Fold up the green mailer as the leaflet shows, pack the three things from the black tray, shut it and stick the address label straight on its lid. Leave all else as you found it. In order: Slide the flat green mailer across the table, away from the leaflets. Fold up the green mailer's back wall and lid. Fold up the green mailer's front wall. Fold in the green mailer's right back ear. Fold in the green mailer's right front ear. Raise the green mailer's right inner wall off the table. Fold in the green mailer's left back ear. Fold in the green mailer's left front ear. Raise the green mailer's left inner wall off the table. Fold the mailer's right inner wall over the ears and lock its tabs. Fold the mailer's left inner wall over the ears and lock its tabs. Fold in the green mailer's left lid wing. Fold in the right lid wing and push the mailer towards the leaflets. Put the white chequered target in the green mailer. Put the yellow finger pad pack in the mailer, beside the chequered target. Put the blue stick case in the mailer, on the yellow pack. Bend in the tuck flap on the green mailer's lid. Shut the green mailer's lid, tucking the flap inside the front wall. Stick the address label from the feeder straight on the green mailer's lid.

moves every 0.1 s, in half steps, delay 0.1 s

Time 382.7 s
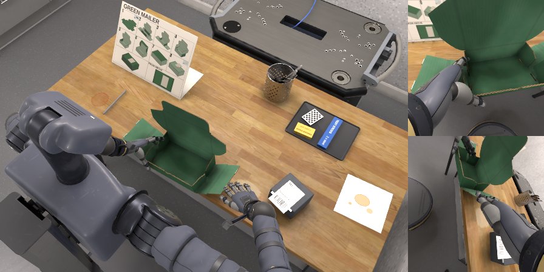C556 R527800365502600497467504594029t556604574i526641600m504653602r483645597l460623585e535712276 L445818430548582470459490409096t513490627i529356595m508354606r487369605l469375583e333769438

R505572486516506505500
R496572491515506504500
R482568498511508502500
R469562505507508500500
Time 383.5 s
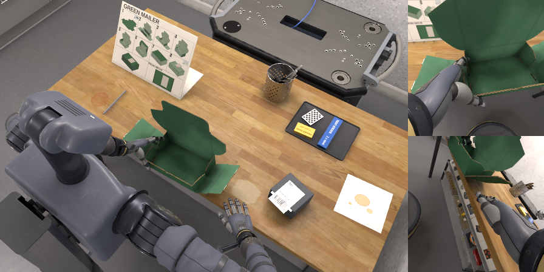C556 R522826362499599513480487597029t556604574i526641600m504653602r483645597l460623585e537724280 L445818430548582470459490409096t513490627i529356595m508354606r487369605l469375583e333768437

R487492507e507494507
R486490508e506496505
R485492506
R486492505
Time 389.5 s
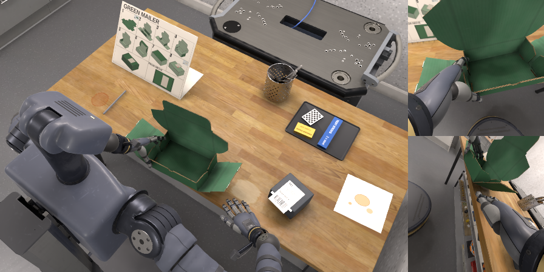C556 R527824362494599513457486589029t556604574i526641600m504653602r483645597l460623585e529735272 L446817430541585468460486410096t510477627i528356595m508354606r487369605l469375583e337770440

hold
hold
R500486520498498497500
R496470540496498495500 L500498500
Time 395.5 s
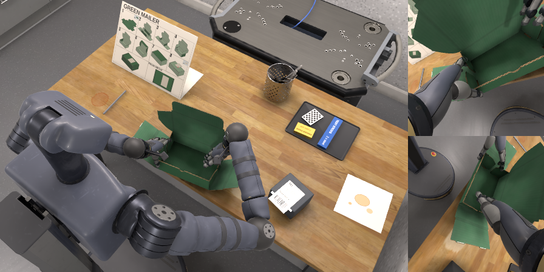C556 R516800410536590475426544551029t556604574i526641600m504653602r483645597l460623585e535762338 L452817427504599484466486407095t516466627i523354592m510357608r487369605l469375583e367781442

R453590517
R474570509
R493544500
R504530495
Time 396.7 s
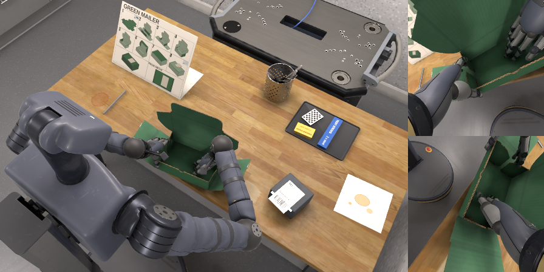C556 R507822414536590476426543552030t556604574i526641600m505657597r483645597l460623585e528771340 L452817427504599484465486407095t515466627i524354593m509357608r487369605l469375583e367781442

R474510484494508495500m500495506 L490500503
R469510481494510495500m502495506 L485500503
R465510479493512493500m504495506 L484498505
R464510477491512494500m504495506 L484498505
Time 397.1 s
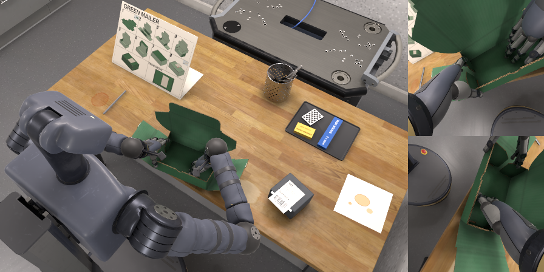C556 R502822411534590474431543558029t556604574i526641600m499655599r483645597l460623585e527772338 L449817428504599484465486407095t516466627i524354593m509357608r487369605l469375583e364780442

R462510475489512495500m505495507 L485500503
R465510476489510495500t500501500m506495507 L488500504
R476506483480510497500m508494508 L492498503
R487500492470510499500t502499500i500500499m510495507
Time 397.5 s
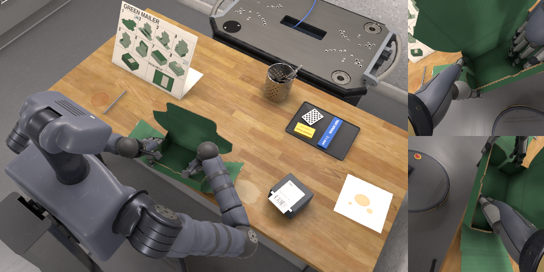C556 R495821408531590469438544565028t553605574i526641600m496655600r483645597l460623585e525775336 L446817428504599484465486407096t514467627i524355593m509357608r487369605l469375583e361779442

R490492500460512499500m511494507
R488488504453514500500i500500499m512495506
R491492504452510502500i501504495m513494507e487482578
R495498504456504504500m512494506e499470570
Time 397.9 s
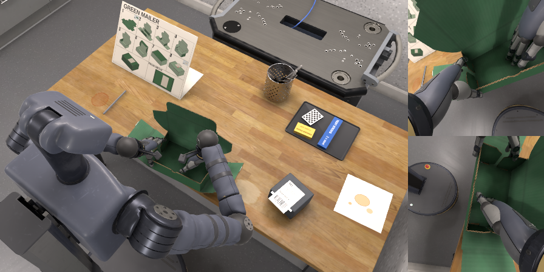C556 R493817408523582447444556561028t555604574i526638603m499655600r483645597l460623585e522775345 L446817428504599484465486407096t514466627i524355593m509357608r487369605l469375583e360779442

R500502503462500505500m513494507e501470559 L501500502
R503506500466496507500m512493507e499472550
R503508498469494508500m511490509
R504508499475494506500m506490509e495482538 L500500500500500500500
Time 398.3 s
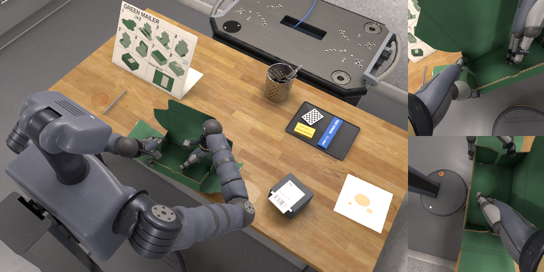C556 R493815410516572433440561552028t555604574i527640601m513652603r483646596l460623585e523769356 L446817428505599484465487407096t515466627i524354593m509357608r487369605l469375583e360779442

R503510500477496506500m498497502e495482534
R502512499480496502500m495503497r500498502e492486530
R498512497483496500500m492506495 L501502502
Ri500503496m492505496r498497503
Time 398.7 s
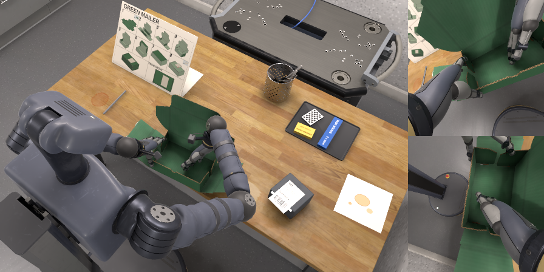C556 R494814411513569428437562547026t555604574i527640601m511648606r484646596l460623585e524765360 L446817428504599485465487407096t514467627i524354592m509356607r487369605l469375583e361779442

Rm495503497
Rr498497503
Rm496502498r499497504
R496512491484496499500m496503497 L501504502
Rm496503497e496492518 L501508502
R496512488482496498500m497502498r500496504 L498510501
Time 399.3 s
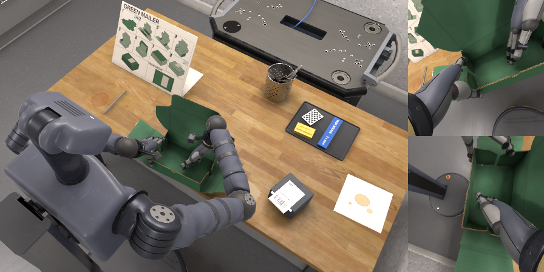C556 R494814411513568428436561547028t555604574i527640601m505653603r481646596l460623585e524765360 L446817428505599485465487407096t514467627i524353592m509356607r487369605l469375583e361779442

R495510486482496498500m499500500r501497504e497490517 L498510501
R494510485481496501500m500499501r502496505e497490517
R495510486481496501500m502499501e496490518
R496508488481496501500e496492518 L500508503
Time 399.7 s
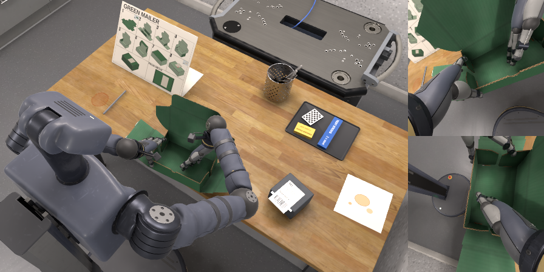C556 R493813410512566426436562545029t555604574i527640601m503655600r480648594l460623585e526762361 L446818428505599486465488407096t515467627i524353591m509355607r487369605l469375583e360779442

R495508486m501498502r502495506e496492518
R496508488484496499500m500499501r502494507
R499508491
Rr500493508 Lt509496500m506504503
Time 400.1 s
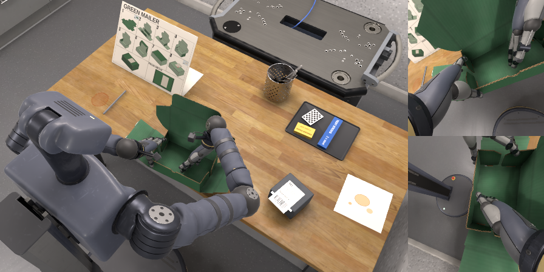C556 R492813409511564424435563543028t555604574i527640601m504653602r484648594l460623585e527760362 L446818428505599486465488407096t515467627i524353591m509355607r487369605l469375583e360779442

Rr499492508 Lt507492499i494501500m506505503
Rr499491509 Lt507490498i494500499m506506504
Rr498491509 Lt505489498m506507504
Rr497491508 Lt501488498m506507505
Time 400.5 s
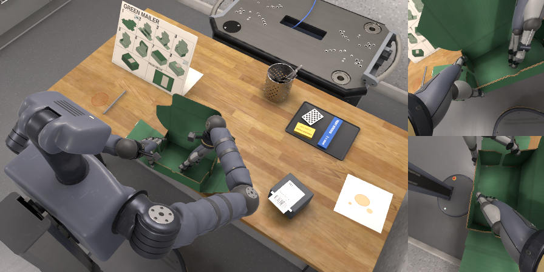C556 R492813409511563423434563542028t555604574i527641601m504653602r485646596l460623585e526760362 L446818428505599486465488407096t520466627i524353590m509356607r487369605l469375583e360779442

R504510492495494496500r496491509 Lt499487498i493501501
R506510488511488492500r495493508
R509510489525484487500m500500501
R511500492531484488500r495495505 L502504503
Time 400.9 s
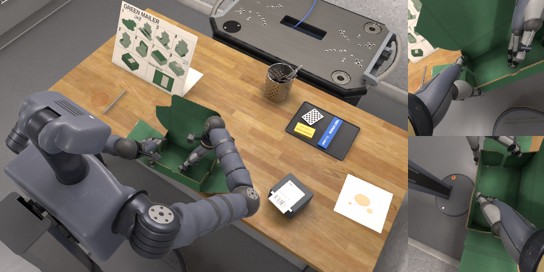C556 R492814408515567428434561543028t555604574i527641601m504653602r485642600l460623585e528760360 L446818428505599485465488407093t518463627i524352590m509357609r487369605l469375583e360779442

R510484497532486489500m500499500r497495504
R505462506533492491500t499500500m500501498r500504496 Lt501491498i493500499m506503502
R495446514537500493500t500501500m500500499r502507493 Lt501490497
R482438516536508496500r502507493 Lt500489497
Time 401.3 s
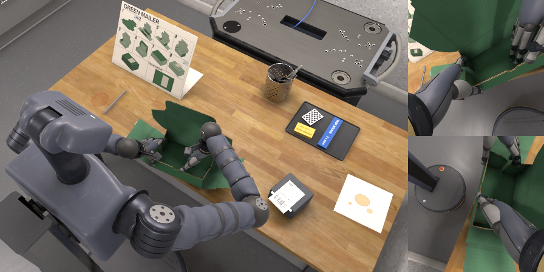C556 R495811409527581449434554552028t555604574i527641601m504653602r480638605l460623585e533758352 L446819428504599484465487407088t519458626i524352589m509359610r487369605l469375583e360779442

R468438518533516501500t501500500 Li494500500m507503501
R454442521528524505500 Lt500489496
R442448522524528505500 Lt502490497m507502501
R429456522521530505500
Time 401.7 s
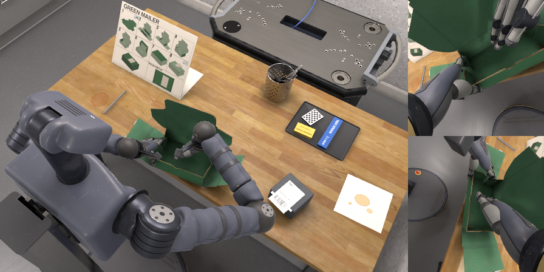C556 R488798413523592468442539571028t556604574i527641601m504653602r482644598l460623585e536756348 L446819428504599484465487407083t520452625i523350587m510359610r487369605l468375583e360779442

R423460523516530505500 Lt493493497i496501501l499500500
R419466521515530507500 Lt491491495i496500499
R418468522513532508500 Lt491491495l499500500
R415468522512532506500 Lt497494497l501500500
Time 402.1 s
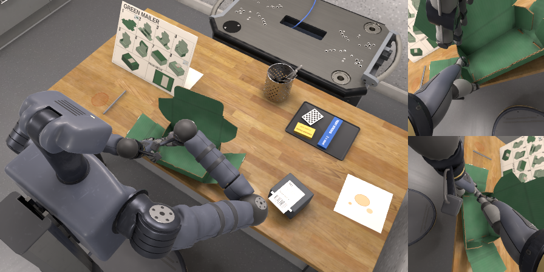C556 R471789419512597477458526587028t556604574i527641601m504653602r482644598l460623585e531759356 L446819428505599484465487407072t514442621i520351588m513360611r487369605l467375583e360779442

R438476517509522506500 Lt501497499l501500500
R473490507
hold
R503502498500500500500
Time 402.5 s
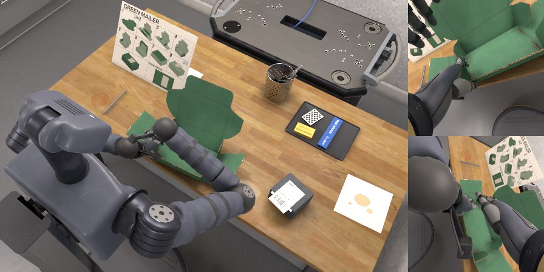C556 R458784422505598482472519594028t556604574i527641601m504653602r482644598l460623585e524762364 L446819428505599484465487407067t512437618i520350587m513360611r487369605l468375583e360779442

Lt500499499
hold
R498500501
R494496502500502500500
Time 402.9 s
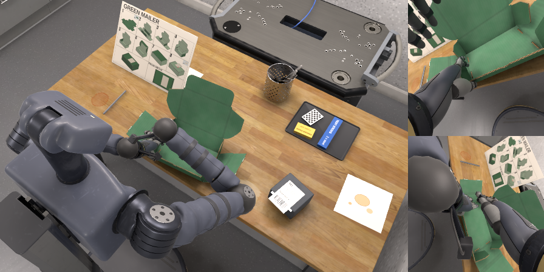C556 R458784422505598482472519594028t556604574i527641601m504653602r482644598l460623585e524762364 L446819428505599484465487407066t513436618i520350587m513360611r487369605l468375583e360779442

R487494502503506500500 L501502502503500500500
R488496504
hold
R500500500
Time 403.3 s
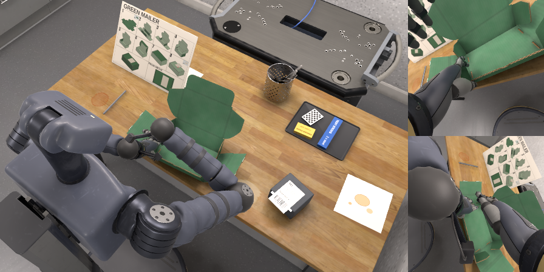C556 R456783423504598483475517595028t556604574i527641601m504653602r482644598l460623585e522762366 L446819429504599485465488407066t513436617i520350587m513360611r487369605l468375583e360779442

hold
R504500499 Lt501510504i498511514m497520510r500514509l500509510
R535506497493488497500 Lt501542510i500544536m493536514r500534517l504526522
R573512495486476495500 L500498500t501562508i500541534m493524510r500523515l503518516
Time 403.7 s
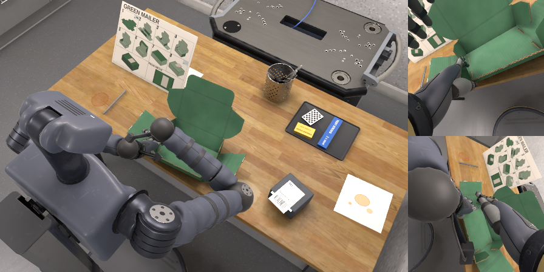C556 R457783423505598483475517595028t556604574i527641601m504653602r482644598l460623585e522762366 L446819429504599485465488407064t513438618i520352590m512365614r487372607l468377586e360779442

R593518495485470493500 L498488501t500563499i501518514m497506500r500503504l503504503
R594524497485468493500 L497474502t501548491i501495496m497490493r501485494l501489492
R587530501485468493500 L497462502t503537485i501484487m498482486r501474483l499481484
R582538505486466491500 L498454504499500498500t502528483i500487489m498487489r501478483
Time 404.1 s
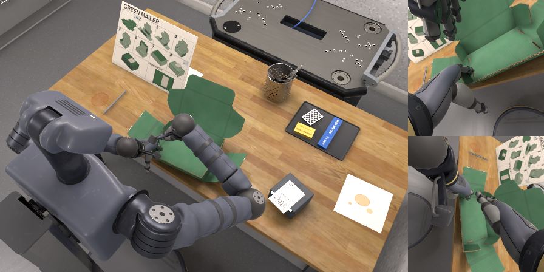C556 R475787422514596475457529585028t556604574i527641601m504653602r482644598l460623585e531757358 L446816429504599485465488407096t514508624i521384620m506386621r487388618l472392600e360779442

R576548507485466489500 L504456519498498484500t499516487i500491491m499491492r501485486
R570556508487466489500 L511464536497494468500t499506494m499492493r502490489l499496495
R559564509489468491500 L517474554496492456500t499502497m499493494r502494493l499497496e431468508
R549572506491474491500 L522480568496492454500e430464506
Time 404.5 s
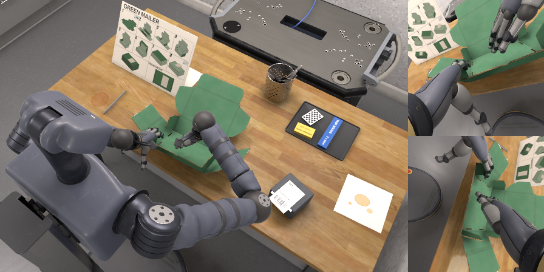C556 R492797423527591470439541568028t556604574i527641601m504653602r482644598l460623585e534754355 L447807433516597484466490406096t515535607i521371607m505370608r486365600l470377586e356776444

R535580504495480494500 L527484574496492454500m497498499r504498497e436468500
R523588501498486497500 L528488576496492454500m496500500r505499499e446474494
R515580497 L519492550498494470500m496501501r506501501
R512568489i500500499m502499502 L507494520501498487500r506503504
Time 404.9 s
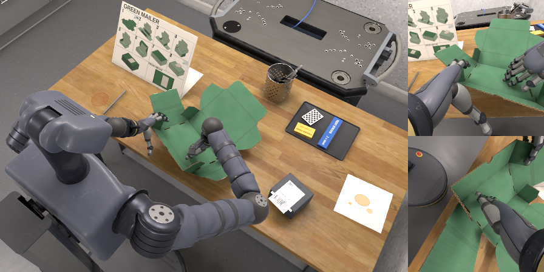C556 R501814424536589470432546556029t556604574i526641600m502655599r482644598l460623585e532758355 L454803448548586483470498405096t515536606i521370607m505367606r484360595l470376585e343769445

R510540490m501498503 Lm499501501r503505506
R504520492i500500499m500498503 Lm501502502r499503504
Ri501504495 Lm501502502r498504504
Rm500495506 Lr498505504
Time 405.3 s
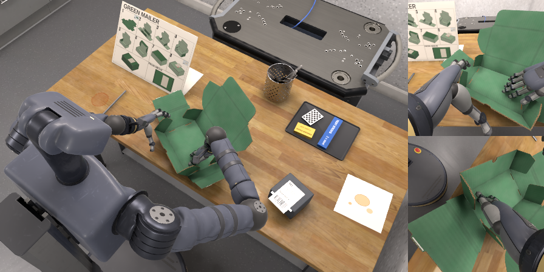C556 R503822423534590473430544557029t556604574i526638603m504658597r482644598l460623585e532761351 L455802450553583484470500404096t515536606i521370607m503368607r489364600l470376585e342768444

Rm500495507
Ri500504495m499494507
Rm499494507 L501502502
Rm499495506
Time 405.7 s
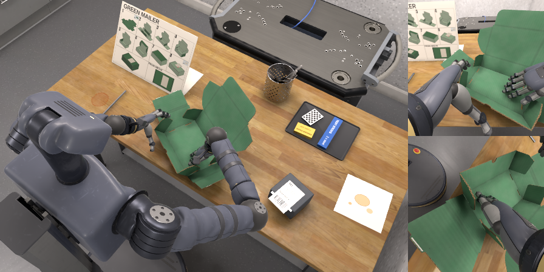C556 R503822423534590474430543557030t556604574i527640601m505657598r482644598l460623585e532761351 L455802450553583484470500404096t515536606i521370607m504370608r487369604l470376585e342769444

Rm499493508 L502502503
Rm499492509
hold
Rm499491510
L504498505499508508500
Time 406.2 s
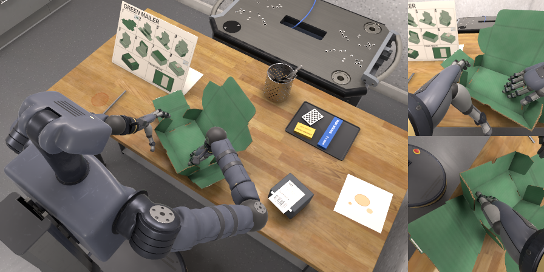C556 R502822423534591474430542557029t556604574i526641600m504655599r482644598l460623585e532761351 L455803451553583484470500404096t515536606i521370607m504370608r487369604l470376585e342769444

Rm499491510 L509494509502528526500
Rm500491510 L512492513502542540500
Rm500490510 L516490516501548546500
L517490513502550548500
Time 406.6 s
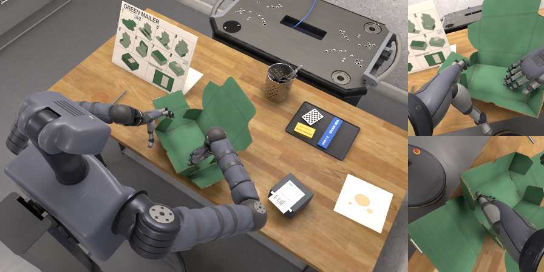C556 R502822424534591474430542557029t556604574i526641600m504655600r482644598l460623585e532761351 L456802452530592475451492413096t515536606i521370607m504370608r487369604l470376585e347764451

Rm499490510 L514490512504550546500
L515498511502546543500
Rm499490511 L521510509501540539500
L525526507500532534500
